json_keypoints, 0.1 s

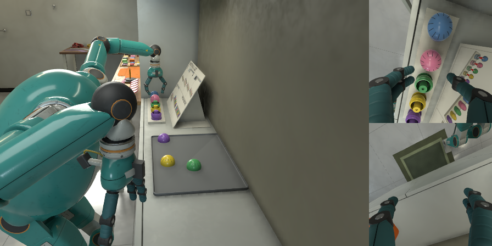R 250 -480 168, 0 0 -100, 36 93 0, 126, tips 0 -75 146, 12 74 147, -12 74 147. L 360 651 98, 0 0 -100, 98 21 0, 64, tips 0 41 145, 12 -40 146, -12 -40 146. Base. Camera 301 -908 543, 14 91 -38, 99 -14 2
{"right": {"points": [250.2, -480.1, 287.7, 223.3, -548.4, 167.9, 276.3, -412.2, 167.5], "thumb": [0.0, -74.9, 145.6], "index": [11.5, 73.7, 146.7], "middle": [-11.5, 73.7, 146.7]}, "left": {"points": [359.7, 651.2, 217.9, 400.9, 660.3, 98.0, 318.9, 642.7, 97.9], "thumb": [0.0, 41.2, 145.1], "index": [11.5, -39.7, 146.4], "middle": [-11.5, -39.9, 146.4]}, "base": [0.0, 0.0, 0.000]}

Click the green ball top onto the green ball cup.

{"right": {"points": [250.2, -480.3, 287.9, 223.4, -548.5, 168.0, 276.3, -412.3, 167.8], "index": [11.5, 73.6, 146.8], "middle": [-11.5, 73.6, 146.8]}, "left": {"points": [369.4, 599.0, 223.4, 410.7, 607.8, 103.3, 327.8, 590.2, 103.4], "thumb": [0.0, 41.3, 145.1], "index": [11.5, -40.4, 146.4], "middle": [-11.5, -40.8, 146.4]}, "base": [0.0, 0.1, 0.000]}
